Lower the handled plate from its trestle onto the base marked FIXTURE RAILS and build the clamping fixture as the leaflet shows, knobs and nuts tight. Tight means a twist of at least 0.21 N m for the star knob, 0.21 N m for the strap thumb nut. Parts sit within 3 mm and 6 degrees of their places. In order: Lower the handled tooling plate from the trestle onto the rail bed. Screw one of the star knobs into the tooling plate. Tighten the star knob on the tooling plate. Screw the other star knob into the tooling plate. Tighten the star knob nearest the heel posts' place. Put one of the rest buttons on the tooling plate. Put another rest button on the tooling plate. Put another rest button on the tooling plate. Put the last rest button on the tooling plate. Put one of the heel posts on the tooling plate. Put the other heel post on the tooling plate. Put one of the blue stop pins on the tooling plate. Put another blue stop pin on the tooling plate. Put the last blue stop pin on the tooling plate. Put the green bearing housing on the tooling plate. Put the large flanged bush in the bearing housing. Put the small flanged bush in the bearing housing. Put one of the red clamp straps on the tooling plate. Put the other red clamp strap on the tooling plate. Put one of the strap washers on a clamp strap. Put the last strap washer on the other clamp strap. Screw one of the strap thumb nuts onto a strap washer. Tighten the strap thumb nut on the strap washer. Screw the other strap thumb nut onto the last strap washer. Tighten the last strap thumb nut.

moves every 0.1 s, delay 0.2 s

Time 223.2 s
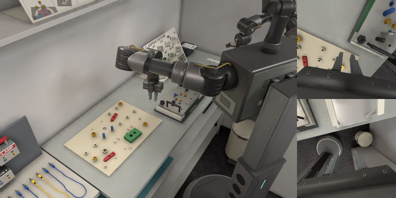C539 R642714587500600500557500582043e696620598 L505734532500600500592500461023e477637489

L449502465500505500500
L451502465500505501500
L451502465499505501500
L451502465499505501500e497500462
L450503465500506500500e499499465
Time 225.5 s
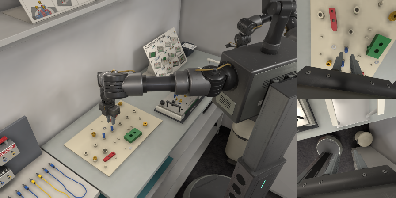C539 R642714587500600500557500582043e696621598 L448743493500600500582500443023e469642445

L500516500
hold
L500500500
hold
L500500500500500500477
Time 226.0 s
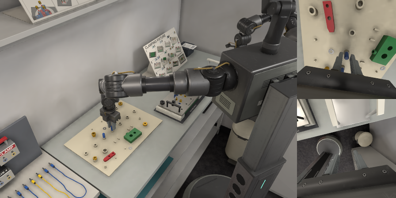C539 R642714587500600500557500582043e696621598 L448753493500600500582500442023e469646449

hold
hold
hold
hold
hold
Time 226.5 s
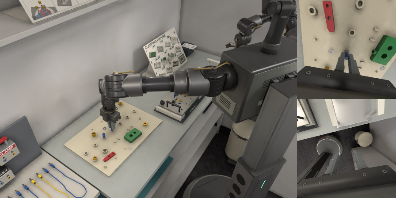C539 R642714587500600500557500582043e696621598 L448753493500600500582500442013e469646449

L500492500
L502484501
L508478506
L516478511500501500500
L528481521500503500500
L538486527500504500500
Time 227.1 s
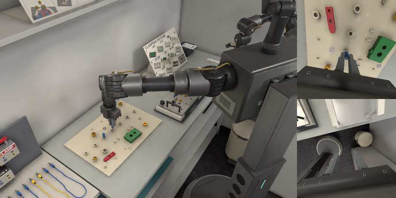C539 R642714587500600500557500582043e696621598 L450747494500600500582500442013e469644447

L545490533500505499500
L547492534500505499500
L547493534500505499500
L547493533500505500500
L547493533500505500500
